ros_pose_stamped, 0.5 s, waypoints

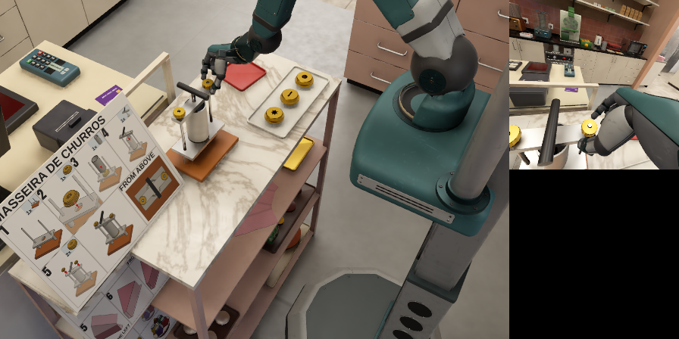R 590 4 213, 22 38 -90, 82 -57 -4, 27, tips 15 18 125, 15 76 126, 6 44 74. Base. Camera -27 812 1135, 32 -53 -78, -86 -51 0
pose: {position: {x: 0.5898, y: 0.0038, z: 0.2128}, orientation: {x: -0.865, y: -0.449, z: -0.191, w: 0.121}}
gripper: {position: 0.0269}
thumb: {thumb_x: 0.0146, thumb_y: 0.0177, thumb_z: 0.1246}
index: {index_x: 0.0153, index_y: 0.0757, index_z: 0.1257}
middle: {middle_x: 0.0064, middle_y: 0.0435, middle_z: 0.0742}
base: {forward: 0.0000, left: 0.0000, turn_left: 0.000}

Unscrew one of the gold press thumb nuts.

pose: {position: {x: 0.5884, y: 0.0025, z: 0.2112}, orientation: {x: -0.867, y: -0.327, z: -0.344, w: 0.153}}
gripper: {position: 0.0273}
thumb: {thumb_x: 0.0147, thumb_y: 0.0178, thumb_z: 0.1246}
index: {index_x: 0.0153, index_y: 0.0755, index_z: 0.1258}
middle: {middle_x: 0.0064, middle_y: 0.0436, middle_z: 0.0736}
